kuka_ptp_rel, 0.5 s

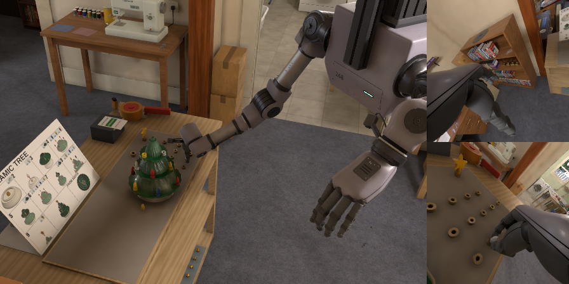R joints 13 16 49 -18 -79 120, 370 -532 903, 1 0 -100, -50 -87 0, 0, tips 14 35 124, 21 57 126, 5 44 66, -11 40 59, -27 38 53. L joints -5 128 127 86 -36 55, 488 386 1466, 0 0 -100, -100 0 0, 96, tips 15 12 123, 26 -105 124, 5 -106 125, -16 -106 122, -40 -102 103. Torso joints 802. Base. Camera 1023 787 2083, -41 -69 -60, -87 48 4

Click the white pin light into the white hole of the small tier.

R: PTP_REL {A1 -2.24, A2 0.99, A3 7.94, A4 1.57, A5 -5.76, A6 -1.76}
R: SET_thumb({thumb_x 1.2, thumb_y 0.4, thumb_z 0.0})
R: SET_middle({middle_x 0.0, middle_y 1.0, middle_z -2.6})
R: SET_ring({ring_x -0.1, ring_y 1.1, ring_z -2.0})
R: SET_little({little_x -0.1, little_y 0.2, little_z -1.2})
